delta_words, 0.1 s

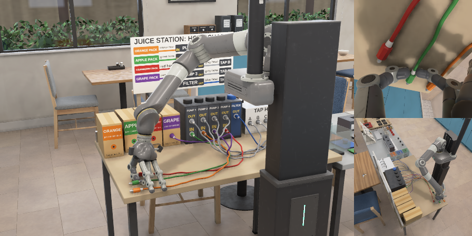R -170 704 1435, -14 98 -16, 64 -4 -77, 10, tips 0 -19 157, 30 124 157, 0 15 160, -30 124 157. Base. Camera 1508, -1 29 96, 100 2 0

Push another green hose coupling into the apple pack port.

R down 1 near 1 tipaway 0 close 10t500515492i500492506m500475484r500492506 B500500500
